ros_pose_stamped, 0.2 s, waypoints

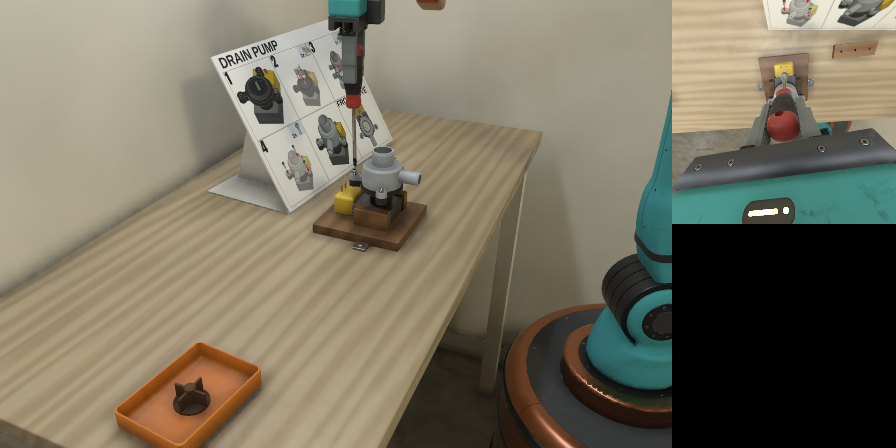R 615 54 263, 0 0 -100, -17 -99 0, 32. Camera 508 1040 526, 12 -87 -48, -99 -13 0
pose: {position: {x: 0.6148, y: 0.0539, z: 0.2630}, orientation: {x: -0.997, y: 0.083, z: 0.001, w: 0.000}}
gripper: {position: 0.0320}

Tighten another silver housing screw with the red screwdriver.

pose: {position: {x: 0.6150, y: 0.0530, z: 0.2622}, orientation: {x: -0.996, y: 0.086, z: 0.001, w: 0.000}}
gripper: {position: 0.0218}
